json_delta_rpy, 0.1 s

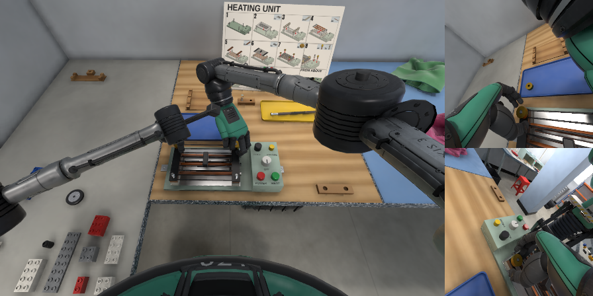R 459 -41 864, 0 0 -100, -86 -50 0, 37, tips 15 21 124, 24 73 125, 6 73 125, -10 40 66, -21 40 59. L 461 136 866, 0 0 -100, -86 -50 0, 37, tips 15 -21 124, 23 -72 125, 6 -72 125, -10 -40 66, -21 -39 59. Base. Head 0 52. Camera 99 0 1362, 57 0 -82, 0 -100 0

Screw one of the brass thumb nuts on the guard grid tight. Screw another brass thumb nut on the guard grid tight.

{"right": {"position": {"x": 0.2, "y": 0.0, "z": -0.3}, "rotation": {"roll": 0.0, "pitch": 0.0, "yaw": -0.4}, "grip": 0.25, "thumb": {"thumb_x": 0.0, "thumb_y": 3.1, "thumb_z": 0.0}, "index": {"index_x": 0.0, "index_y": -3.6, "index_z": 0.0}, "middle": {"middle_x": 0.5, "middle_y": -3.6, "middle_z": 0.0}}, "left": {"rotation": {"roll": -0.1, "pitch": 0.0, "yaw": -0.4}, "grip": 0.26, "thumb": {"thumb_x": 0.0, "thumb_y": -3.6, "thumb_z": 0.0}, "index": {"index_x": 0.0, "index_y": 4.0, "index_z": 0.0}, "middle": {"middle_x": 0.0, "middle_y": 3.1, "middle_z": 0.0}}}
